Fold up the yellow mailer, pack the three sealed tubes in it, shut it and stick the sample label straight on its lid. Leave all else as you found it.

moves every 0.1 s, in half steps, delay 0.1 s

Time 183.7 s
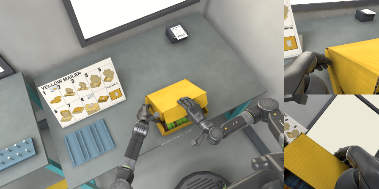C561 R544784379457565563464424554079t516499624i521595625m504593625r487592622l472594608e646769366 L504804381553581524544499410090t516507624i521401625m504401625r488400622l472401605e470753271

R502552499480500485500t499504501e497504499
R500546504471500480500t499506501m500499500r500501500e495496503
R497538508465500477500t499514501i500492501m500497500e492488506
R498532510468500479500t500525501i500485501m500492500l500499500e492486506
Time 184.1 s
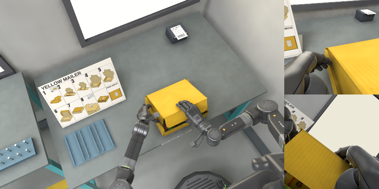C561 R544793377462574556459432561089t516494623i521599624m504598625r487595622l472593608e645770365 L504804381553581525544499410090t515506624i521401625m504401625r488400622l472401605e470753271

Rt500537500i500476502m501485501r501495501
Rt501533498i499480501r500496500
Rt500515499i499490501m500497500l500498501
Rt499509498i500486499m500492499l500495502
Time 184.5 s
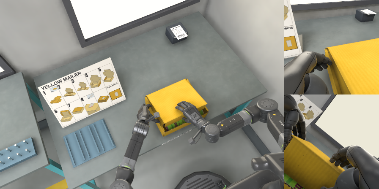C561 R544797378468583545453445569051t516520625i521586626m504587625r488592622l472592608e644769366 L504804381553581524544498410090t515506624i521401625m504401625r488400622l472401605e470753271

Rt499502499i500489499r500499500 Lt492497500
Rt499499499i500491499m500495500l500499500
hold
Rt499501500i500495500m500499501l500501500
